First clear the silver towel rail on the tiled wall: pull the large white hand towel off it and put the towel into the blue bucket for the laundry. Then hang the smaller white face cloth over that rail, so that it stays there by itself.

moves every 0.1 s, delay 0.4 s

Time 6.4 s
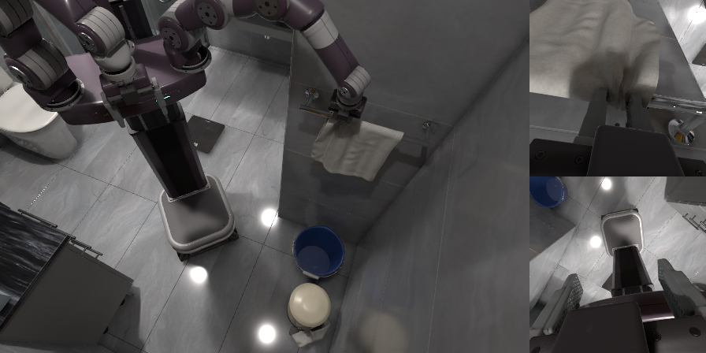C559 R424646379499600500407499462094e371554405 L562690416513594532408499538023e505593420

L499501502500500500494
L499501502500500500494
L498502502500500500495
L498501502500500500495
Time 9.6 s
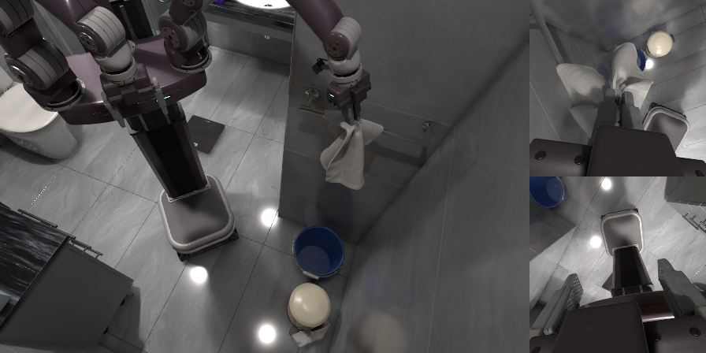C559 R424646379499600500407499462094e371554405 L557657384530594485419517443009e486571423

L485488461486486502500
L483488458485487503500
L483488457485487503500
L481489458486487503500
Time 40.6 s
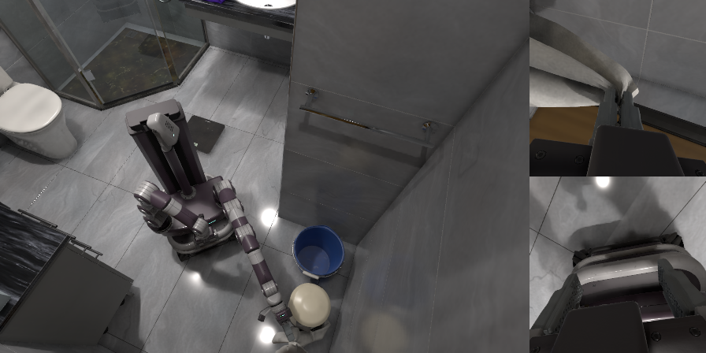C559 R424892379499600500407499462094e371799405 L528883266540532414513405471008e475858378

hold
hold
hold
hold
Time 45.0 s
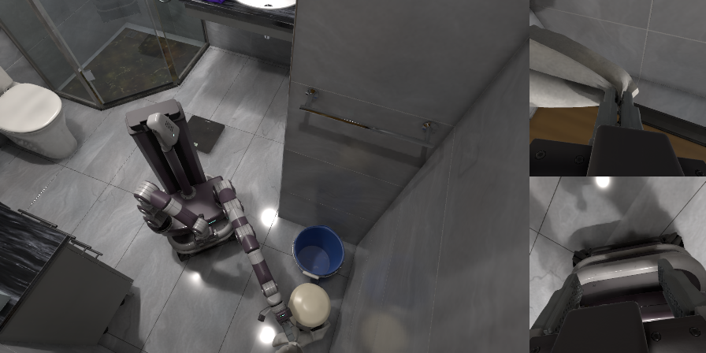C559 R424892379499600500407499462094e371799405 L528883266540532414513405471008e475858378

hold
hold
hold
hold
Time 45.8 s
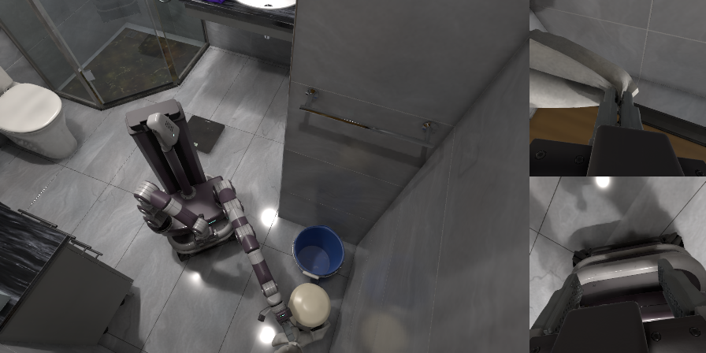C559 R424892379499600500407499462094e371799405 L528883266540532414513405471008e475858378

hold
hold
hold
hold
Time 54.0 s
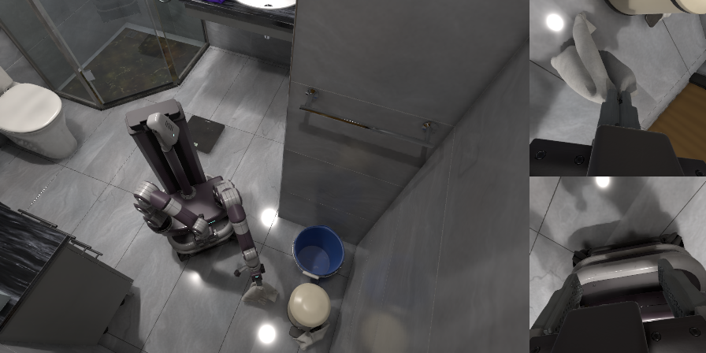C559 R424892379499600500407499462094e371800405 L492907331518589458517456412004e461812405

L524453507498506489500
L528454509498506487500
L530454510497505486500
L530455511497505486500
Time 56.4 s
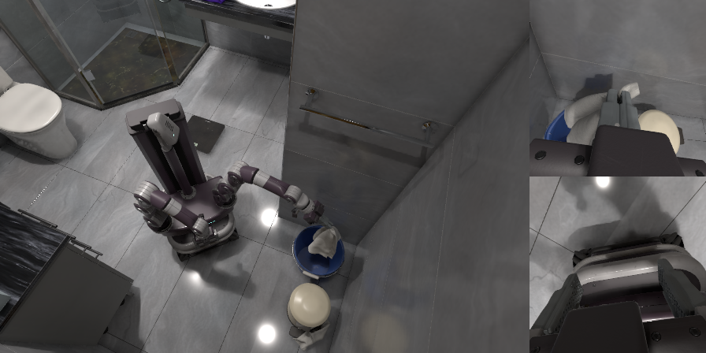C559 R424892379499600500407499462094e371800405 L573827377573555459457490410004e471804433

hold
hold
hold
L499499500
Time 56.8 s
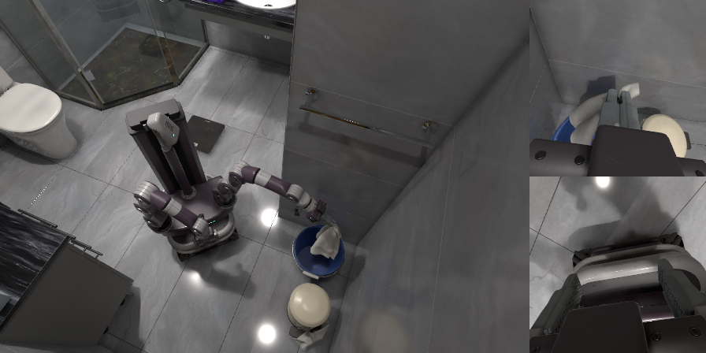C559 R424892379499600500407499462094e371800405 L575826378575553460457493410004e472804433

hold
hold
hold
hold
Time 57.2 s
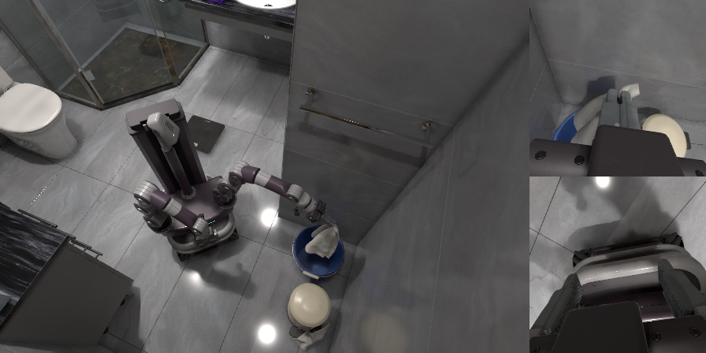C559 R424892379499600500407499462094e371800405 L575826378575553460457493410004e472804433

hold
hold
L499505500501500501500
L499515500502501502500
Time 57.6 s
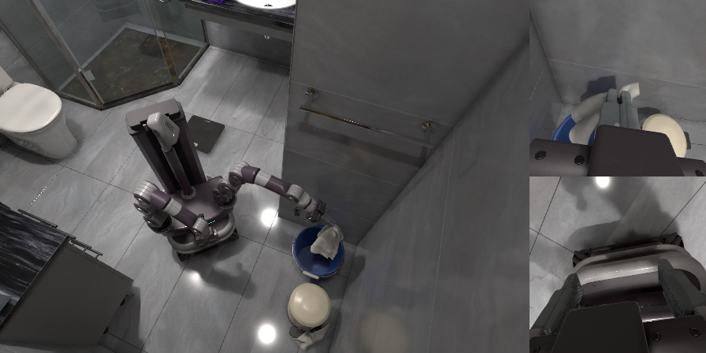C559 R424892379499600500407499462094e371800405 L575827378575553460457493410004e472804433

L499528500504501504500
L499539501505501507500
L499549500506502509500
L499553500507502509500
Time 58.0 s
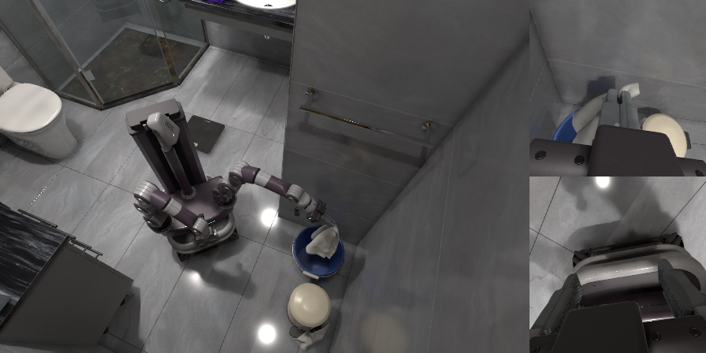C559 R424892379499600500407499462094e371800405 L575828378574554461458493410004e472804433

L499555501508502509500
L499555501508502509500
L499555501507502510500
L499555500507502510500
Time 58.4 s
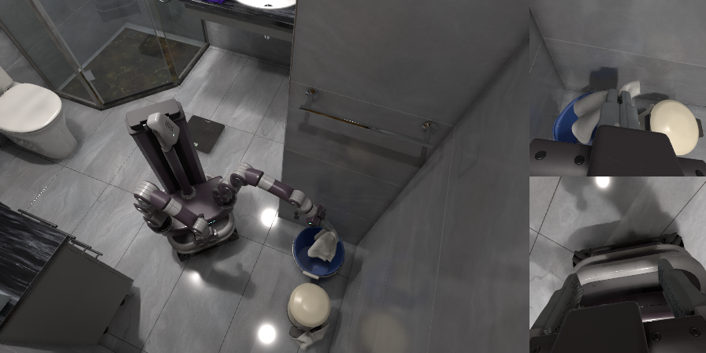C559 R424892379499600500407499462094e371800405 L575844378568564463456495410004e475806432

L499554501507501509500
L498554501506501508500
L498554501505501507500
L498554501504500507500
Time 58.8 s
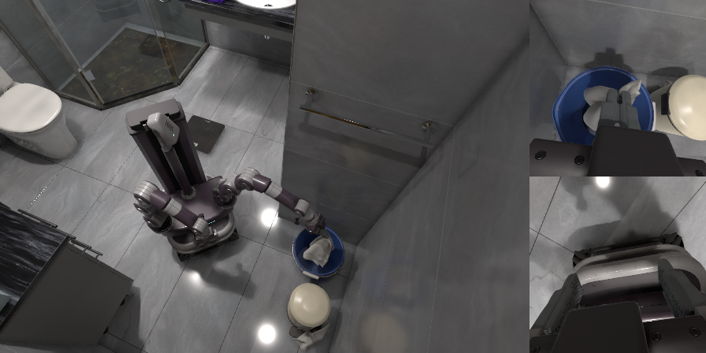C559 R424892379499600500407499462094e370800405 L575869378556577469454498411004e483811428

L498554501504500507500
L498553501504500507500
L498552501504500507500
L498550501503500507500
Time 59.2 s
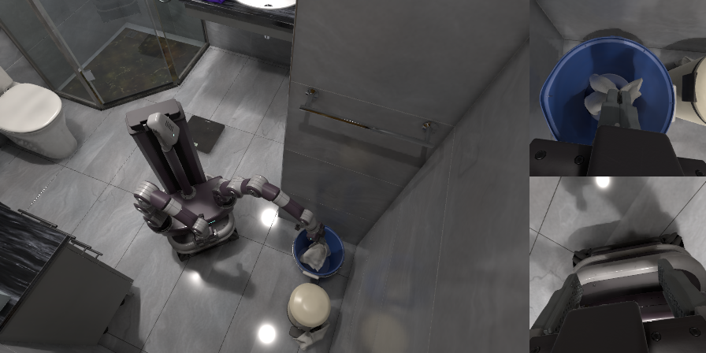C559 R424892379499600500407499462094e370800405 L574894378545586476453500412003e492819423

L498546501503500505500
L499543501503500504500
L499537500502500503500
L499530500501500502540
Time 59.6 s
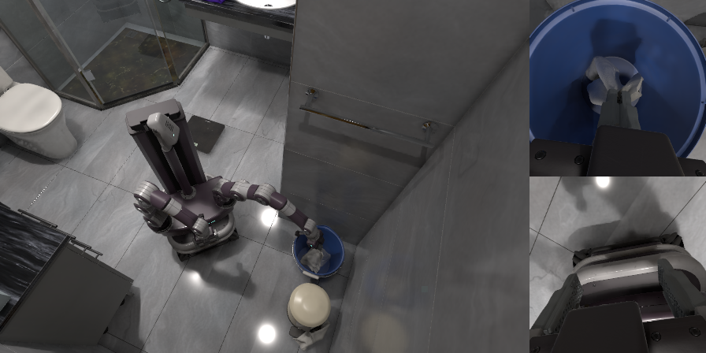C559 R424892379500600500407499462094e370800405 L574918379535592482453500412003e500832418

L500520500500500501540
L500512500500500501540
L499505501
hold
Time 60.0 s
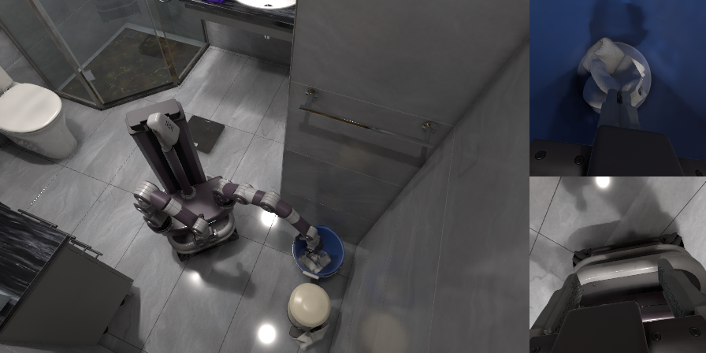C559 R424892379499600500407499462094e370800405 L573937379528595486453500412003e507844414

L500498500
hold
hold
hold
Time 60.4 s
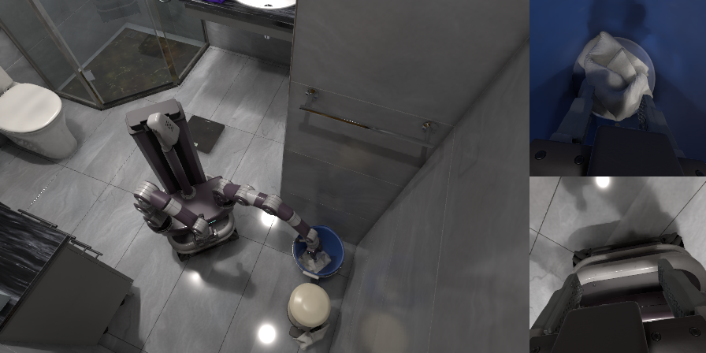C559 R424892379499600500407499462094e370800405 L573944379526596486453500412055e509849414

hold
hold
L500498500
L501498500
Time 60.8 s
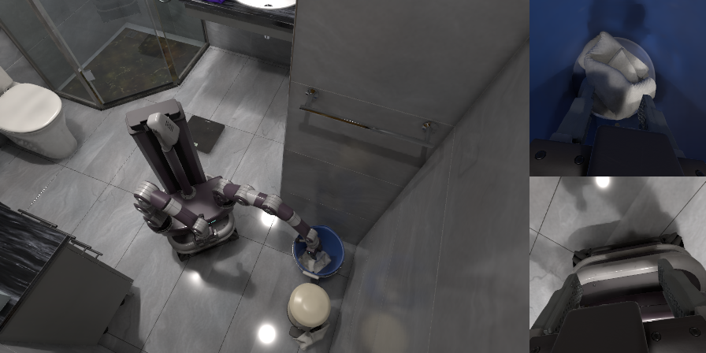C559 R424892379499600500407499462094e370800405 L573944379526596486453500412055e509849414

hold
hold
hold
L499492500500500499500
L499484500499500498500
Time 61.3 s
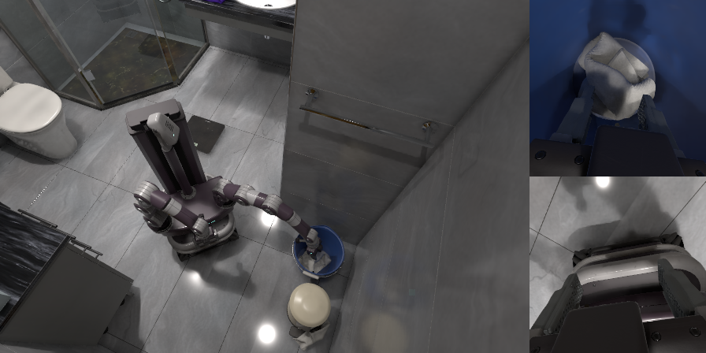C559 R424892379499600500407499462094e370800405 L574944379526596486453500412055e509849414

L500472500498500497500
L500463500498500496500
L500454500498500495500
L500451500497500494503
L499450499497500494500
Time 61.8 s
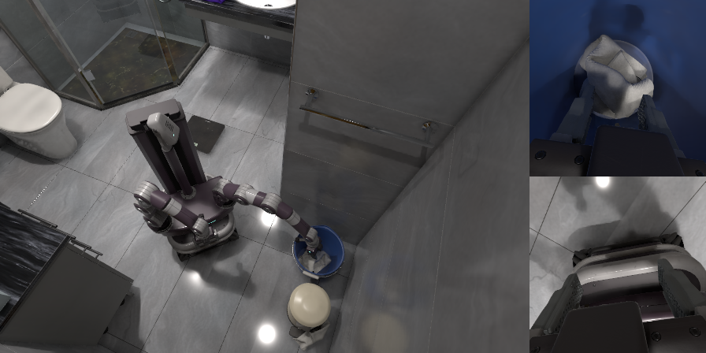C559 R424892379499600500407499462094e370800405 L573940379528595485453500412055e508847414

L498452497497501494507
L496459489497503495500
L493468480497504495508
L489480468496506495500
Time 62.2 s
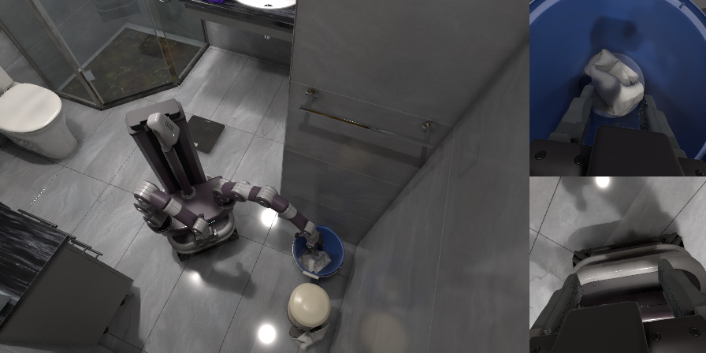C559 R424892379499600500407499462094e371800405 L573920379536591481453500412058e502834417

L487488459496508494507
L485493453496509494500
L483495452496509495500
L484496456496508495500
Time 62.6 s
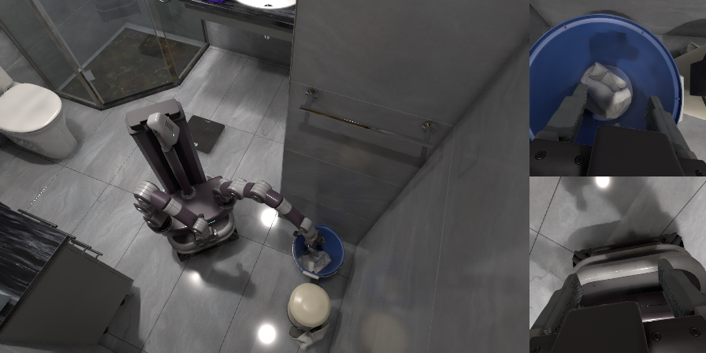C559 R424892379499600500407499462094e371800405 L571904372542587475449500414072e494824419

L486497461497507496500
L489497471497506497500
L493497482498504498500
L497498492
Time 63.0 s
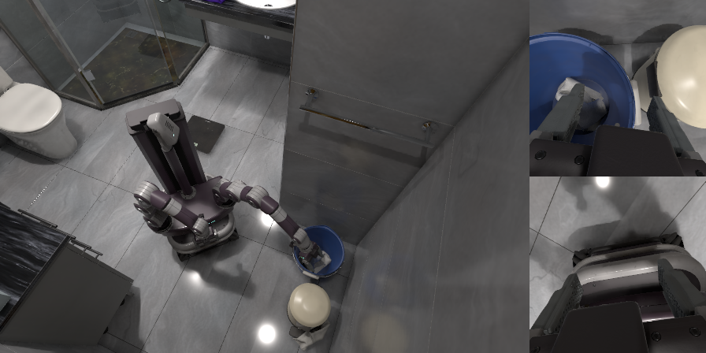C559 R424892379499600500407499462094e370800405 L565902353545582465438500421079e490825412

L499499497
L499499500
hold
hold
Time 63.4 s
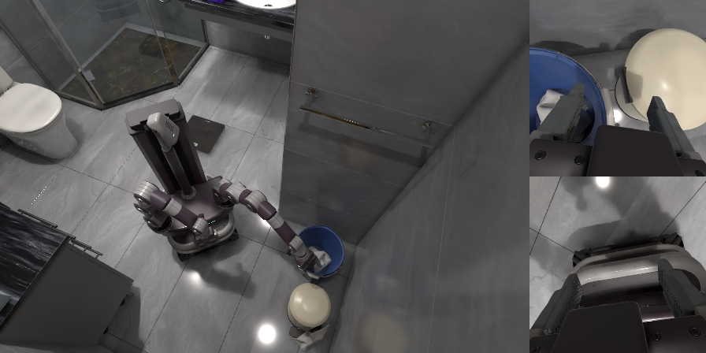C559 R424892379499600500407499462094e370800405 L561901342546579459433501426079e488827407

L500498503499498501500
L499498507499496502500
L498498513498493505500
L498497518498489507500
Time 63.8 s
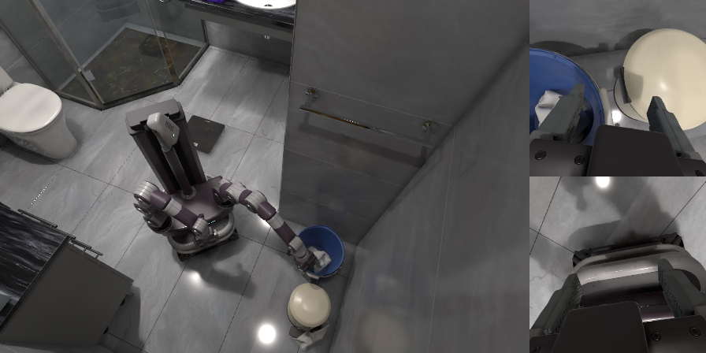C559 R424892379499600500407499462094e370800405 L561901341546579459433500426079e488827407

L497496521498487509500
L497497523497486510500
L497497524497485510500
L497497524497485510500
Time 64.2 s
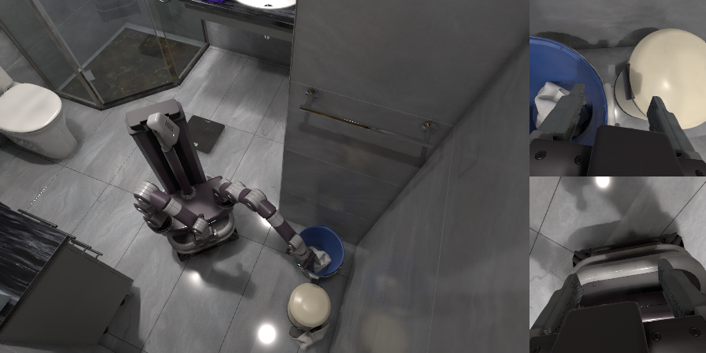C559 R424892379499600500407499462094e370800405 L561901345545580461440495421079e488826409

L497496524497485510500
L497496523497485510500
L496496523498485510500
L496497524498486510500
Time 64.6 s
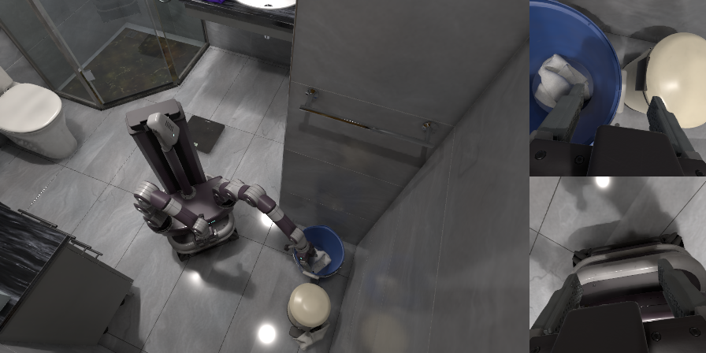C559 R424892379499600500407499462094e371800405 L559900355541585467460484410079e487822413

L497497524497486509500
L496498524498485509493
L496501525499484510500
L496503527499485509495
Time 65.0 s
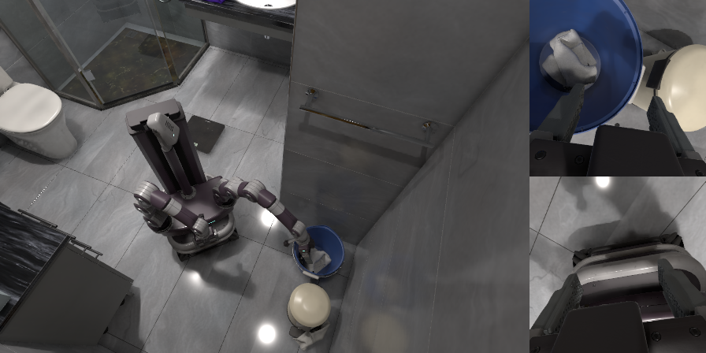C559 R424892379499600500407499462094e371800405 L558899365534589471484476404079e487819417

L495508529500485509500
L494510529502484509495
L495511529502484508500
L495511530502484508495
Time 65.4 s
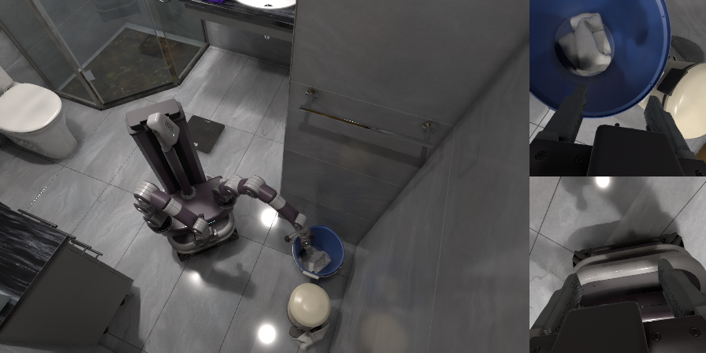C559 R424892379499600500407499462094e371800405 L556900376528593475510472405067e487817422

L494512530502484509500
L494511529502484508500
L494510527502486507500
L495508524502488507500
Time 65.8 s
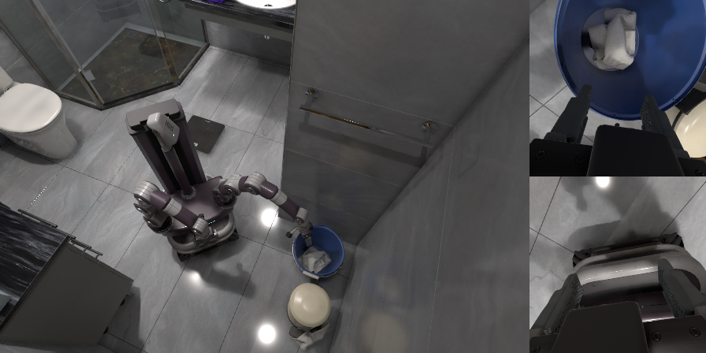C559 R424892379499600500407499462094e371800405 L554904389521596482536476410057e488816426

L497506518502490505500
L498504511501494503500
L499501506
hold
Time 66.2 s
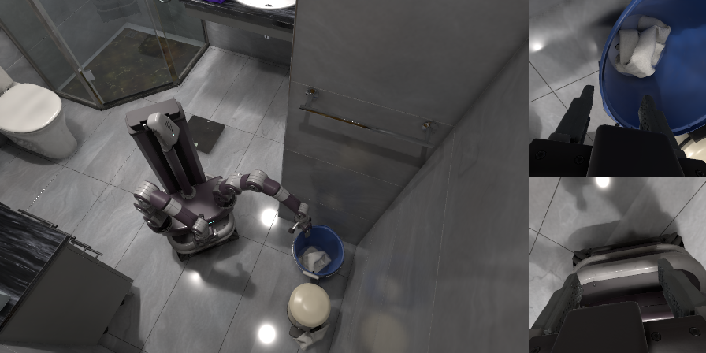C559 R424892379499600500407499462094e371800405 L552909401512599489558484420057e490817429

L499499500
hold
L500499500500499500500
hold
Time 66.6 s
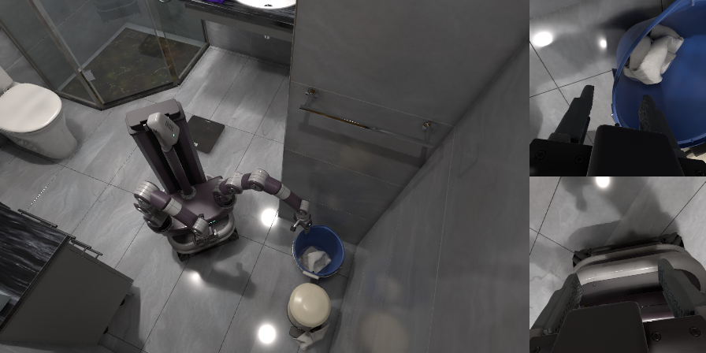C559 R424892379499600500407499462094e370800405 L551911405509599490564487424057e492817431

L500500500
L500504499
L500510499
L501516498
L501520498
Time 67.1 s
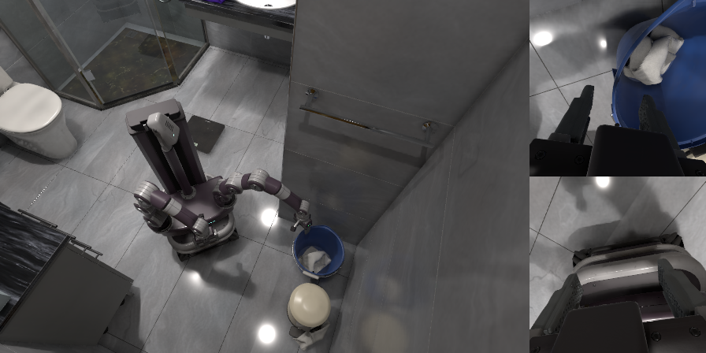C559 R424892379499600500407499462094e370800405 L551911405509599491565487425057e492817431

L501523498
L501525498
L502526497
L502525497
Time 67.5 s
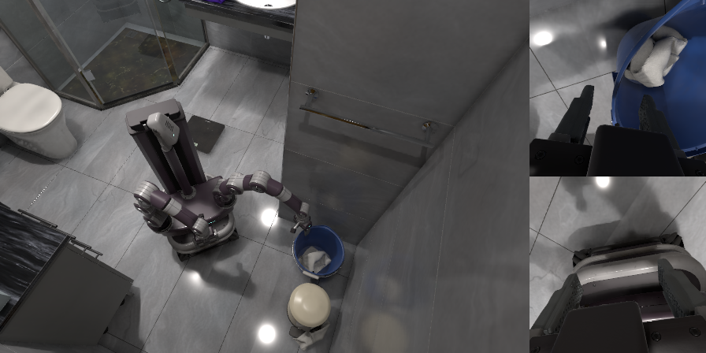C559 R424892379499600500407499462094e370800405 L552917405508599491565488425057e494820430

L501522498
L501517499
L501511499
L500506499
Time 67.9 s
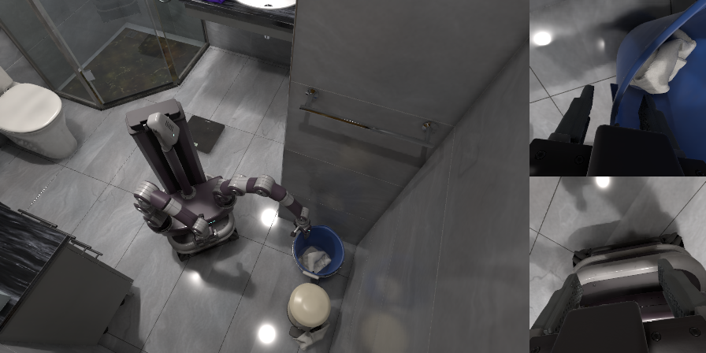C559 R424892379499600500407499462094e370800405 L552929404508599491565488425057e499825428

hold
hold
hold
L500498501500500500480
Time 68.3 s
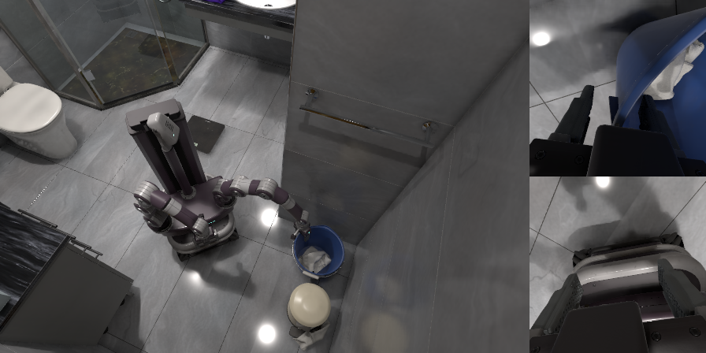C559 R424892379499600500407499462094e370800405 L553936403508599491565488425057e502830426

L500498501500501500462
L500499500
L500499500500500500481
hold
hold
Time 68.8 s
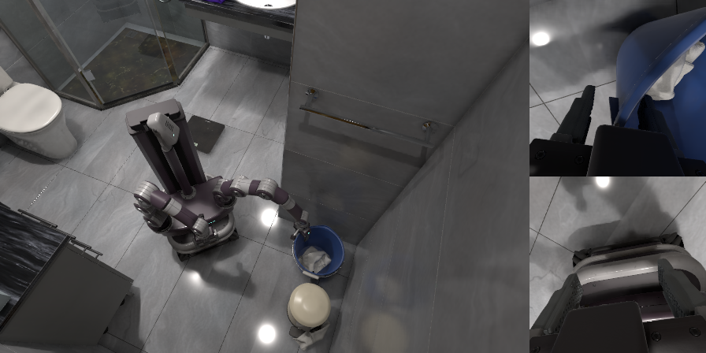C559 R424892379499600500407499462094e370800405 L553936403508599491565487425040e502831426

hold
hold
hold
hold
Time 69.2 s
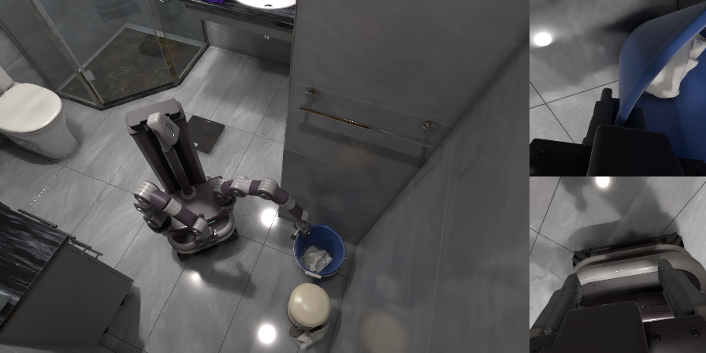C559 R424892379499600500407499462094e370800405 L553936403508599491565489425016e502831426

hold
L499495500
L498492500
L497485499
L495480500
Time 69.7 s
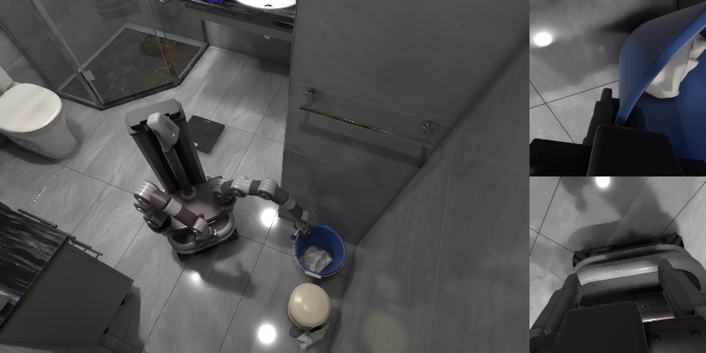C559 R424892379499600500407499462094e370800405 L553936403508599492565489425015e502831426

L494476500
L495477500
L496482500
L498489500
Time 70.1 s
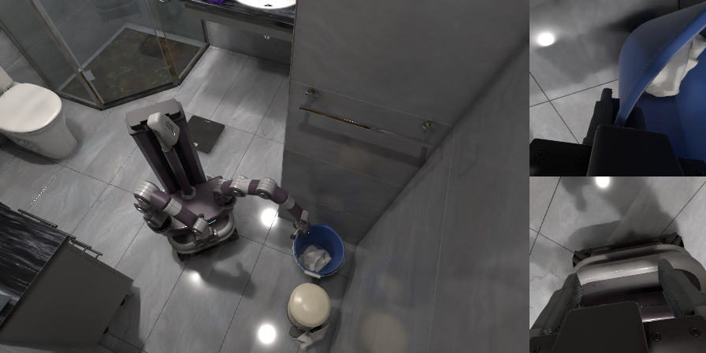C559 R424892379499600500407499462094e370800405 L551933403507599492565490424015e501829426

L499493500
hold
L500497499498500498500
L500497499497500497500
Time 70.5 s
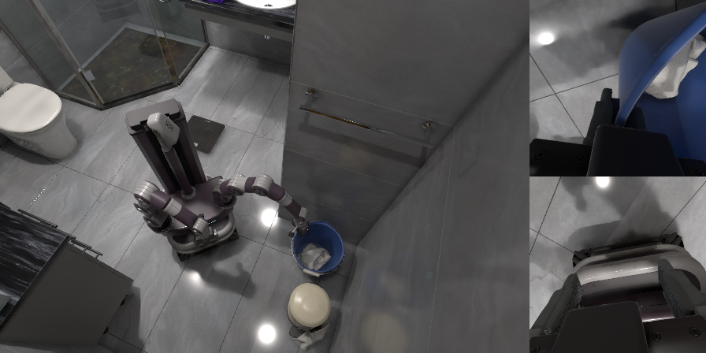C559 R424892379499600500407499462094e370800405 L549925404507599492565490424015e497824427

L500497499
hold
hold
hold
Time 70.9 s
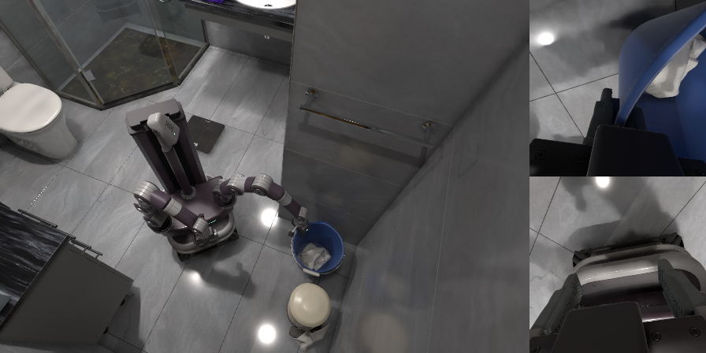C559 R424892379499600500407499462094e370800405 L549925404508599492565489424015e496823428

hold
L501497499
hold
hold
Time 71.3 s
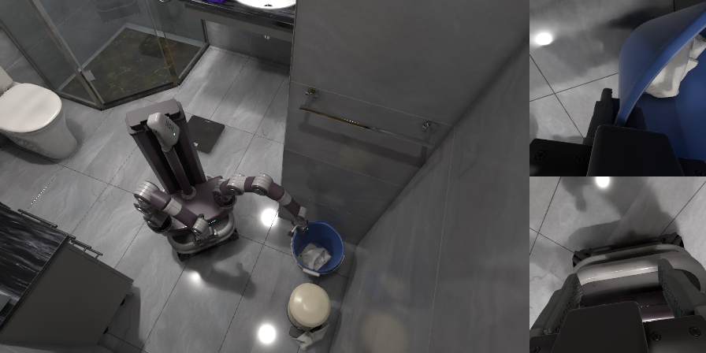C559 R424892379499600500407499462094e370800405 L549925404508599491564488424016e496823428

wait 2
L495496499497500498500
L487496499
L477495499498498499500
L468495499499497500500
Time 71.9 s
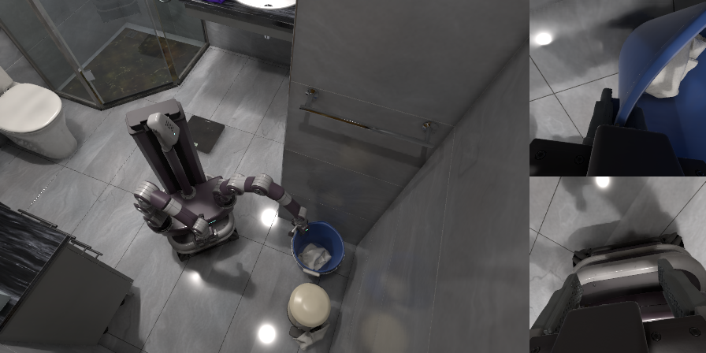C559 R424892379499600500407499462094e370800405 L549925404508599491564488424016e496823428

L462495498498498500500
L458495496498499500500
L456496494498500500500
L456496491498503500500
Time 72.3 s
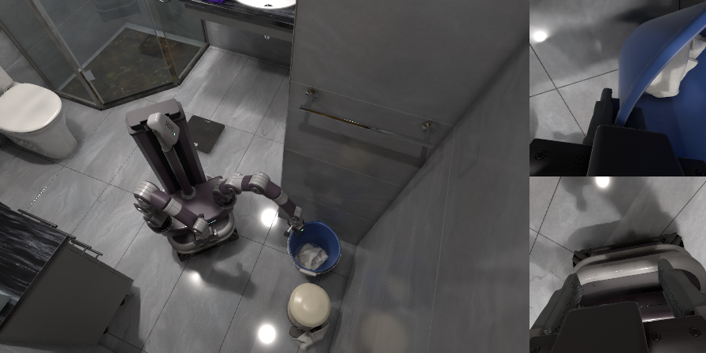C559 R424892379499600500407499462094e370800405 L542925403509599491566487426016e492820428

Re500501500 L458496487499506500500e481488494
L458497484499508500500e481491491
L458498482498510500500
L459497481498510499500
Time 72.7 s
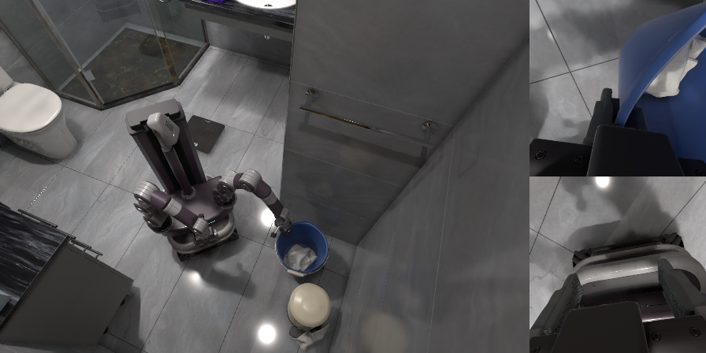C559 R424892379499600500407499462094e371800405 L524924402510599490567486427016e482813428

L461497478498511499500
L462497475498512500500
L464497471498513500500
L467497468498514499500
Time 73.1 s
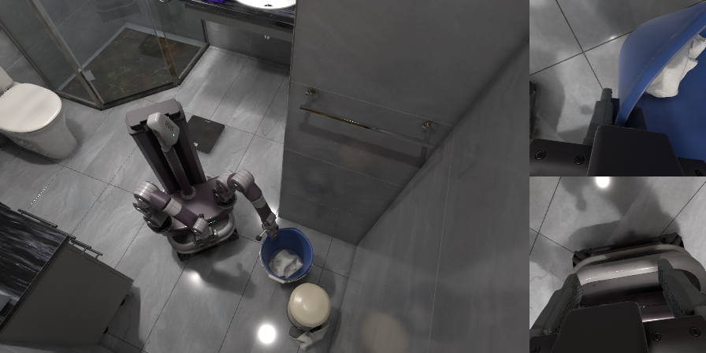C559 R424892379499600500407499462094e370800405 L506924395508599489557487419016e473809425

L468497466498515499500
L469497465497515500500
L472497463497515500500
L476497461497515499500
